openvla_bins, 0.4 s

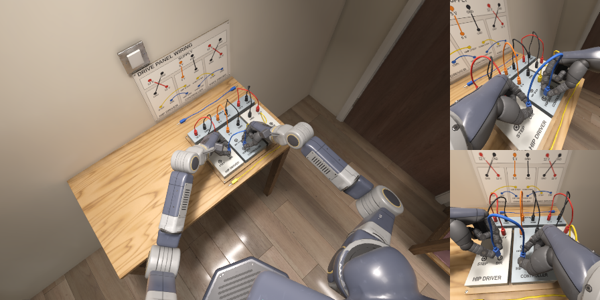R 76 -29 985, -52 54 66, -31 -84 44, 2, tips 15 34 124, 16 57 125, 6 45 63, -10 43 56, -22 42 52. L 10 -2 974, 60 33 73, 7 89 -45, 1, tips 16 -34 124, 16 -57 126, 6 -45 63, -10 -43 56, -22 -42 51. Base. Camera 957, -3 -45 -89

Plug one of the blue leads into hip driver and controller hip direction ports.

128 129 130 128 129 126 0 128 128 128 128 128 128 128 128 128 128 128 128 128 128 128 128 128 129 132 125 129 0 128 128 128 128 128 128 128 128 128 128 128 128 128 128 128 128 128 128
